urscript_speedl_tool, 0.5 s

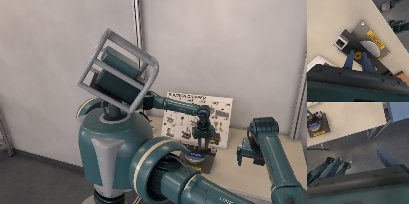R 332 540 657, 17 92 35, 90 -1 -44, 110. L 222 724 1046, 0 100 0, -99 0 -12, 23. Base. Camera 1644, -2 39 92, 100 6 0

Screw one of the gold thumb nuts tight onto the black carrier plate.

speedl(in_tool([0.000, 0.000, 0.000, 0.00, 0.00, 0.00]), a=5) # right
rq_move(0) # right
speedl(in_tool([0.000, 0.000, 0.000, 0.01, 0.00, 2.07]), a=5) # left
rq_move(255) # left
set_base([0.000, 0.000, 0.000])
